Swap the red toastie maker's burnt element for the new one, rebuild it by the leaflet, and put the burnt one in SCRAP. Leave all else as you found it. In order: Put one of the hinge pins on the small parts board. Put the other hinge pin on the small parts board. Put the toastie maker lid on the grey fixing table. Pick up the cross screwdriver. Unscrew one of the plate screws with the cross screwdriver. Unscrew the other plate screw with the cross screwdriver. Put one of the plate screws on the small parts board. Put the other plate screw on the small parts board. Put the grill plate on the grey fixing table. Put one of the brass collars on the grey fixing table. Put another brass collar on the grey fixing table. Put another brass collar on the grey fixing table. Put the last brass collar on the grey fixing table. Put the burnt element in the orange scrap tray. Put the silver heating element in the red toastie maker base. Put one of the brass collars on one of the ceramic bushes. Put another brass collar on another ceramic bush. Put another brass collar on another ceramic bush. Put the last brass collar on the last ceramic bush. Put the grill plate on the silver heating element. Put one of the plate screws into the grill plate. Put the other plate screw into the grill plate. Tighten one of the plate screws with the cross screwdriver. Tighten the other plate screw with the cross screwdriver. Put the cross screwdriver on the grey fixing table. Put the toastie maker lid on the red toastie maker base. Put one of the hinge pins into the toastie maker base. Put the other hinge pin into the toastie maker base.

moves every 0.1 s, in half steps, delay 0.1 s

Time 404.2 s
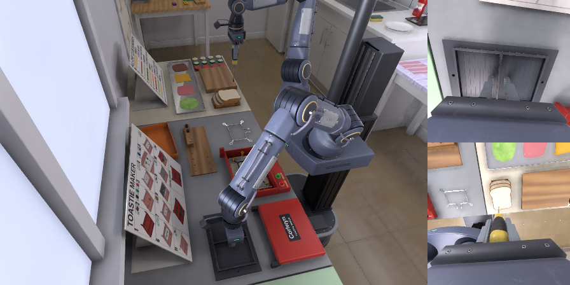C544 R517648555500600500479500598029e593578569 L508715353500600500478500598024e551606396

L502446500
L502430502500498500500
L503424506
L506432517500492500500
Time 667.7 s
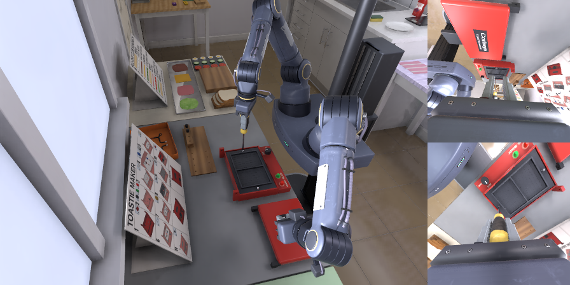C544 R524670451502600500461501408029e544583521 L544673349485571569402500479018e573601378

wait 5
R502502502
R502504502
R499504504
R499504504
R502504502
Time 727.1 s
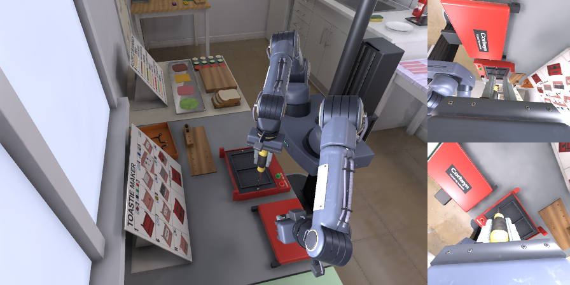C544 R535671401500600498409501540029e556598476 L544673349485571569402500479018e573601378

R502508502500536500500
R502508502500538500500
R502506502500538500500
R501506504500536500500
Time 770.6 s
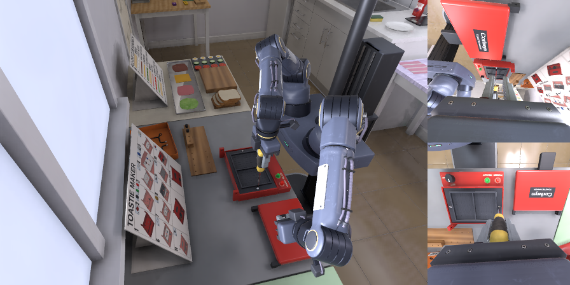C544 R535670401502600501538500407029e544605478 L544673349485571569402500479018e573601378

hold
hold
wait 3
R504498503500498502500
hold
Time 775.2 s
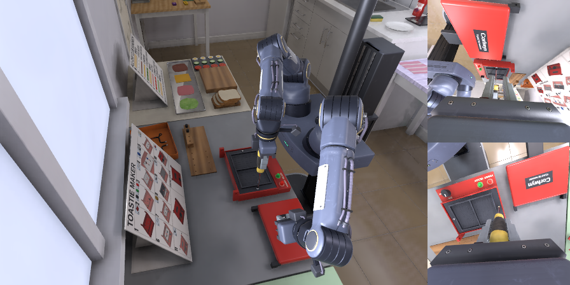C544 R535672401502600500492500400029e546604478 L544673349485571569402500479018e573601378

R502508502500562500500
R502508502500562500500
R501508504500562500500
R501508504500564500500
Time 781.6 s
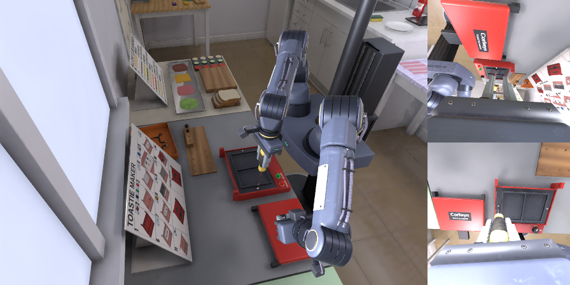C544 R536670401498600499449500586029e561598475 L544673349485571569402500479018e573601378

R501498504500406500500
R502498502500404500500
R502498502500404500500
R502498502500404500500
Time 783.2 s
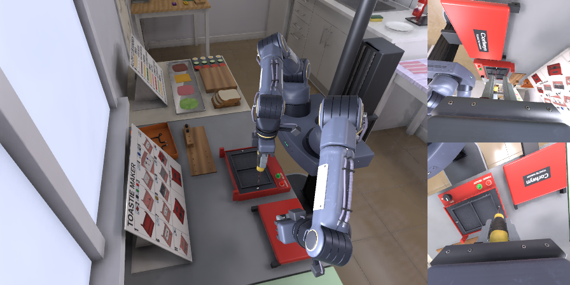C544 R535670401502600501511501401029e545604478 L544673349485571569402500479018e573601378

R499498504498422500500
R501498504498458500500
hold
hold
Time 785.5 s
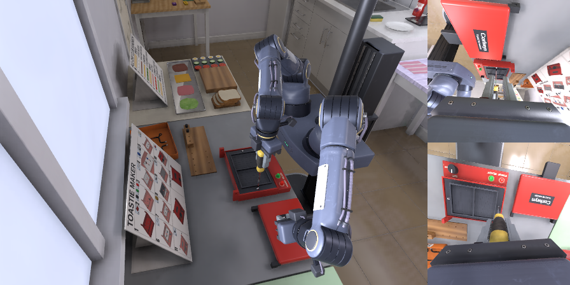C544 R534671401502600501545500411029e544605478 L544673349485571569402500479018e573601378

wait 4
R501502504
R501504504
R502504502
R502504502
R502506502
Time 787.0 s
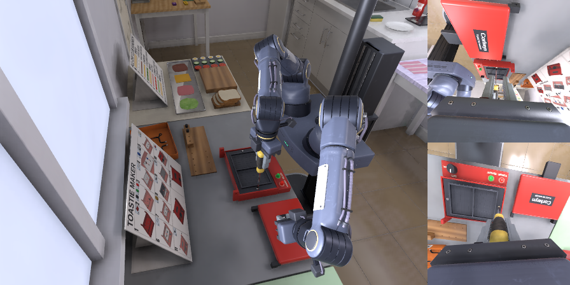C544 R535672401502600500545499411029e543606478 L544673349485571569402500479018e573601378

hold
R501506504
hold
hold
R504508501502512502500
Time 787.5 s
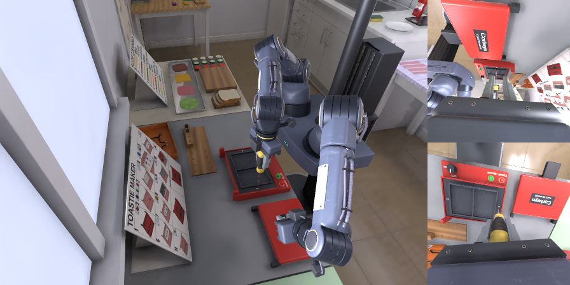C544 R535672401502600500545499411029e543605479 L544673349485571569402500479018e573601378

R504508501502536502500
R501508504500554500500
R501506504500560500500
R501506504500562500500
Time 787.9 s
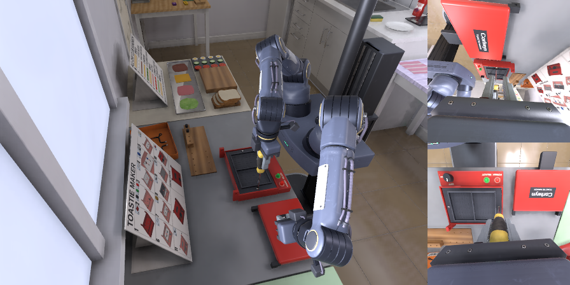C544 R535672401502600500520500402029e545604478 L544673349485571569402500479018e573601378

R502506500502560500500
R501508504500562500500
R501508504500562500500
R501508504500562500500
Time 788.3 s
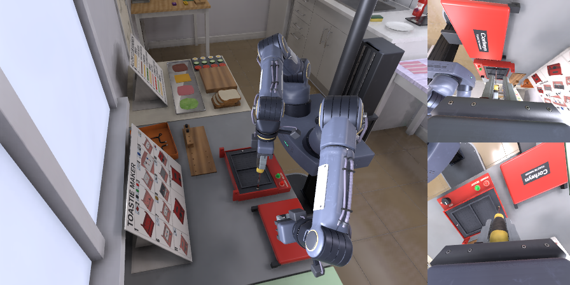C544 R535672401502600499477500403029e547603478 L544673349485571569402500479018e573601378

R502508500502562500500
R502508502502562500500
R501508504500562500500
R501508504500562500500
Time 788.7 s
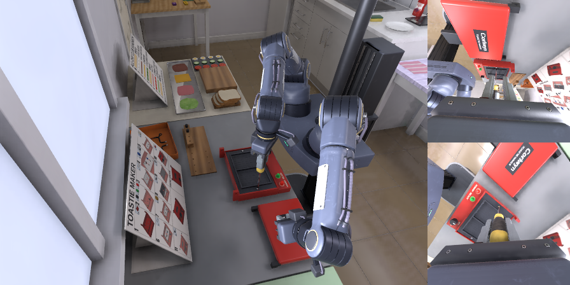C544 R535672401502600499438500421029e549601478 L544673349485571569402500479018e573601378

R501506504500562500500
R502506502502562500500
R502508500502562500500
R502508500502562500500
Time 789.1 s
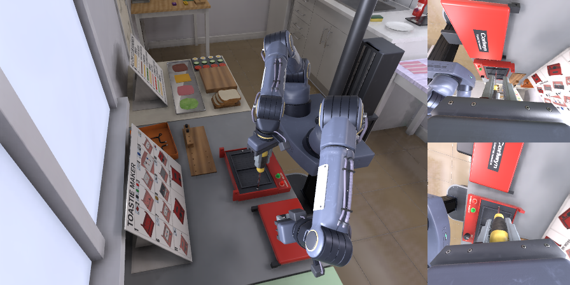C544 R535672401501600498411500454029e552600477 L544673349485571569402500479018e573601378

R503508505500562502500
R501508504500562500500
R501508504500562500500
R501508504500562500500
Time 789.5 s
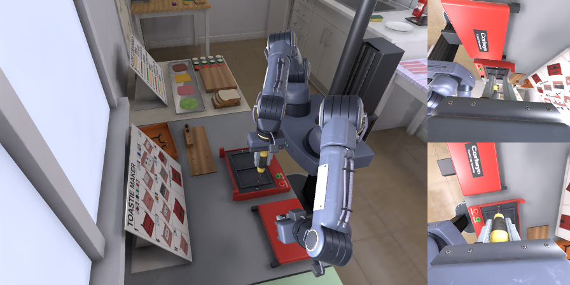C544 R535672401500600498400500496029e554599476 L544673349485571569402500479018e573601378

R501508504500562500500
R501508504500564500500
R502508500502564500500
R501508504500562500500
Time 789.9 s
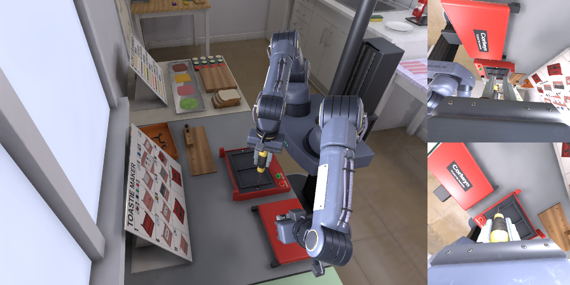C544 R535672401500600498408500539029e557598476 L544673349485571569402500479018e573601378

R501508504500560500500
R501508504500562500500
R502508500502562500500
R501508504500564500500
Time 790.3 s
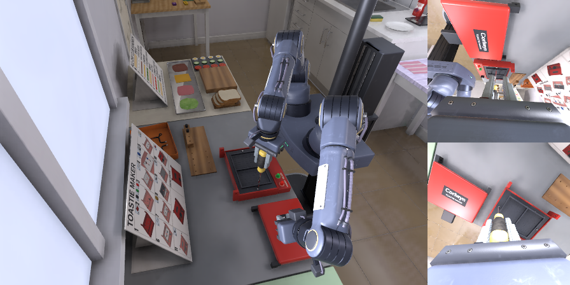C544 R535672401499600499433500574029e560598474 L544673349485571569402500479018e573601378

R503508505500562502500
R503508505500562502500
R501508504500562500500
R501508504500562500500
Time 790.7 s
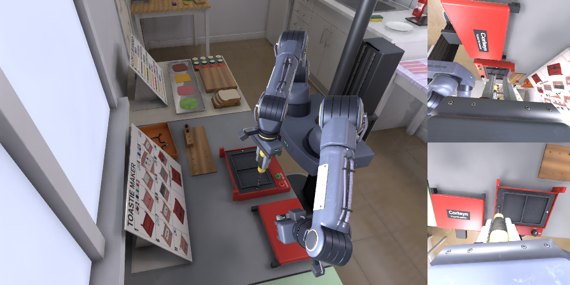C544 R535672401498600499470500595029e563598474 L544673349485571569402500479018e573601378

R501508504500562500500
R502508500502562500500
R501508504500562500500
R501508504500562500500
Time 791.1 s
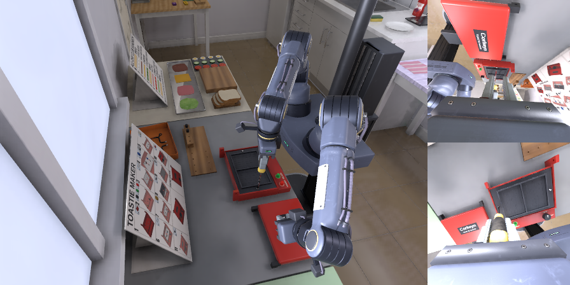C544 R535672400498600501513500599029e565599472 L544673349485571569402500479018e573601378

R501508504500562500500
R502508500502562500500
R503508505500562502500
R503508505500562502500
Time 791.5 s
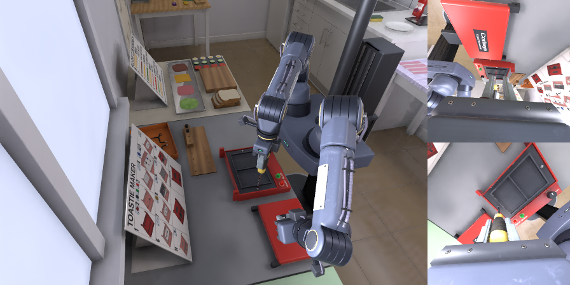C544 R535672400499600501554500584029e568599471 L544673349485571569402500479018e573601378

R501508504500564500500
R502508500502562500500
R501508504500562500500
R503502505500546502500
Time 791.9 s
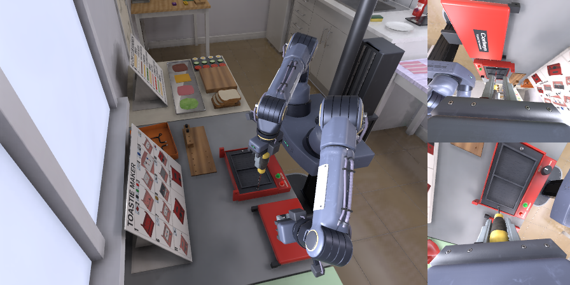C544 R535672400499600502584500554029e570600469 L544673349485571569402500479018e573601378

R501496504500520500500
R501494504500500500500
R501494504500492500500
R501496504500492500500
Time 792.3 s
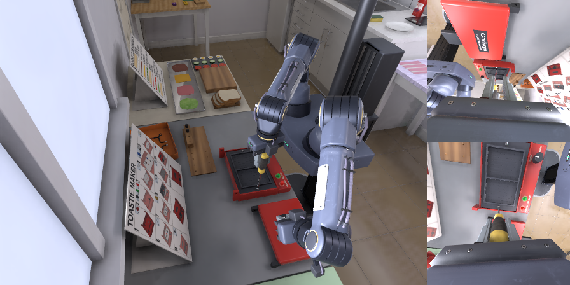C544 R535672401499600501590500543029e570599470 L544673349485571569402500479018e573601378

R502496502
R500494502
R502492502
hold
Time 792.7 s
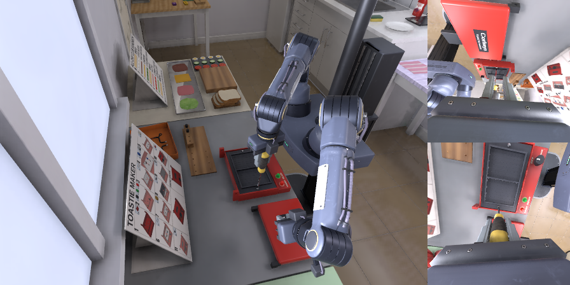C544 R535671401500600502589500545029e570599469 L544673349485571569402500479018e573601379

R502496502
hold
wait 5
R504498503500494502500
R504498503500462502500
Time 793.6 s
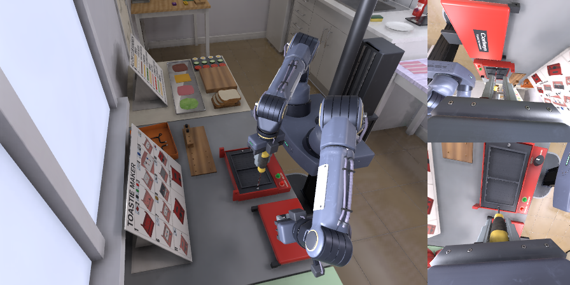C544 R535671401499600502589500545029e570599470 L544673349485571569402500479018e573601378

R502498502500428500500
R499498504500410498500
R501498504500406500500
R502498502500404500500
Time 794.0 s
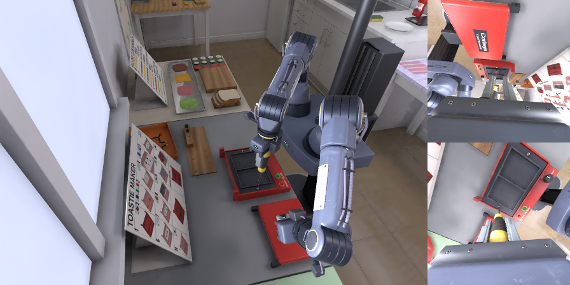C544 R535671401499600501556500583029e567598471 L544673349485571569402500479018e573601378

R504498503500404500500
R502498500500404500500
R502498502500404500500
R502498502500404500500
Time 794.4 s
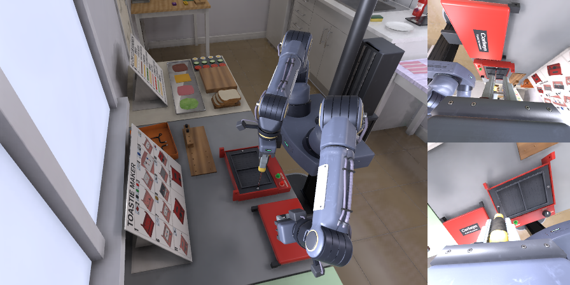C544 R535671401498600500491500600029e563598473 L544673349485571569402500479018e573601378

R502498502500404500500
R504498503500404500500
R502498502500404500500
R502498502500404500500
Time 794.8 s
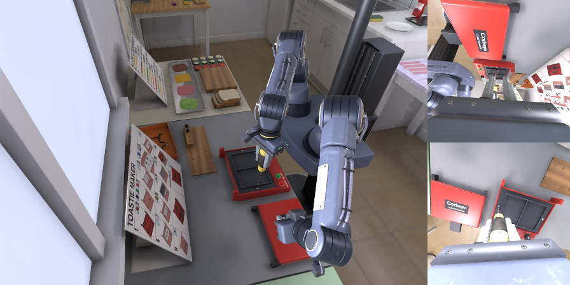C544 R535671401498600499431500572029e559598475 L544673349485571569402500479018e573601378

R502498502500402500500
R502498502500402500500
R501498504500404500500
R501498504500406500500
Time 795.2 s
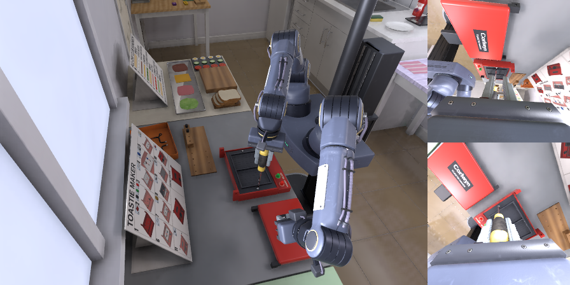C544 R535671401500600498401500512029e555599477 L544673349485571569402500479018e573601378

R502498502500404500500
R502498502500404500500
R502498502500404500500
R502498502500404500500
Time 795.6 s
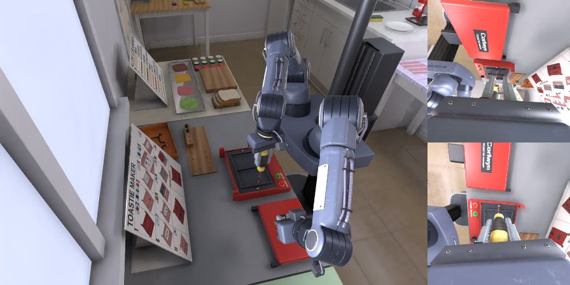C544 R535671401501600499416500446029e550601478 L544673349485571569402500479018e573601378

R504498503500404500500
R504498503500404500500
R504498503500404500500
R502498502500402500500
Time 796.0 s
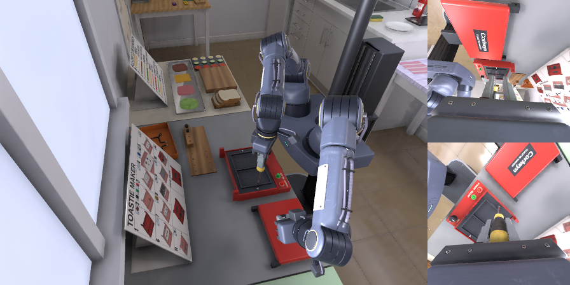C544 R535671401502600500468500405029e547603478 L544673349485571569402500479018e573601378

R499498506498404500500
R501498506498404500500
R501496504500410500500
R504498503500442500500
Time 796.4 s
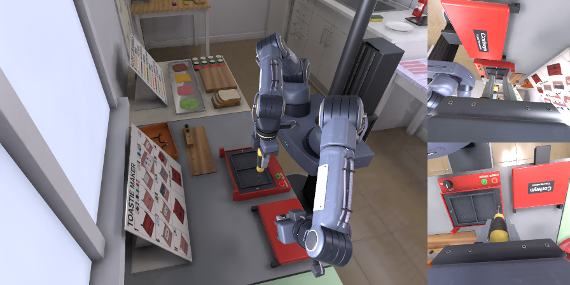C544 R535670401502600501536500407029e544605478 L544673349485571569402500479018e573601378

R502498500500478500500
hold
hold
hold
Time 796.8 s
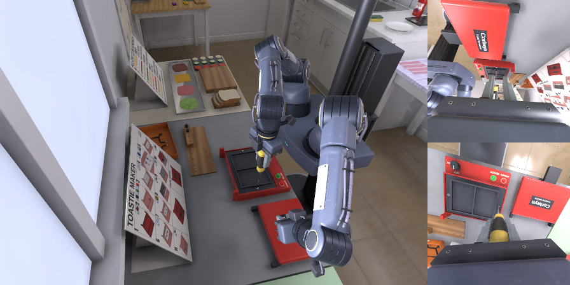C544 R535670401502600501551500414029e544605478 L544673349485571569402500479018e573601378

hold
R501502504
R501504504
R502504502
R502504502
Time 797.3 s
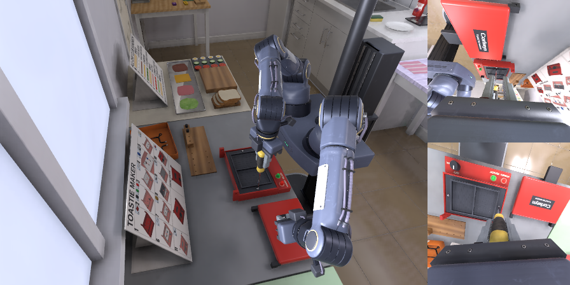C544 R535671401502600501551500414029e544606478 L544673349485571569402500479018e573601378

R502504502
R500504502
R500504502
hold
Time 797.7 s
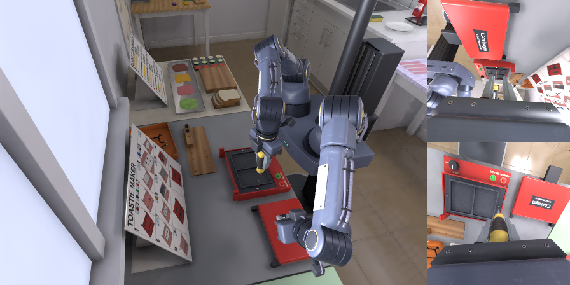C544 R535672401502600501551500414029e544606478 L544673349485571569402500479018e573601378

R501504504
hold
hold
hold
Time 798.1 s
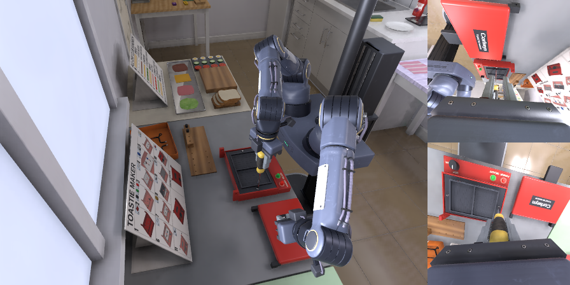C544 R535672401502600501551500414029e543606478 L544673349485571569402500479018e573601378

R502506502
R502508502
hold
R499508504500512500500
R499508504500536500500
R499508504500554500500
R504506501502562502500
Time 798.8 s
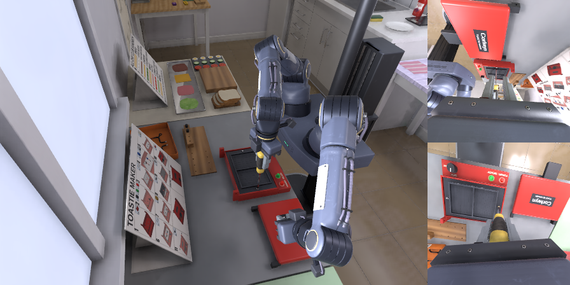C544 R534672401502600500537499407029e544605478 L544673349485571569402500479018e573601378

R504506503502560502500
R503508505500562502500
R501508504500562500500
R501506504500562500500
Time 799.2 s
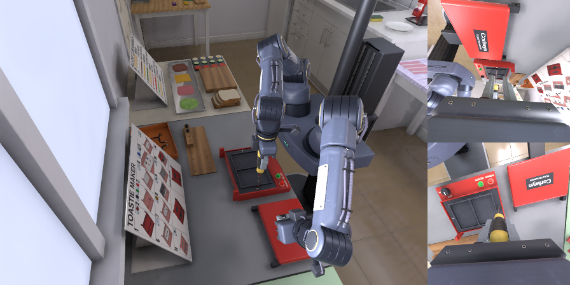C544 R535672401502600499495499400029e546603478 L544673349485571569402500479018e573601378

R502508500502562500500
R501508504500562500500
R501508504500562500500
R501506504500562500500
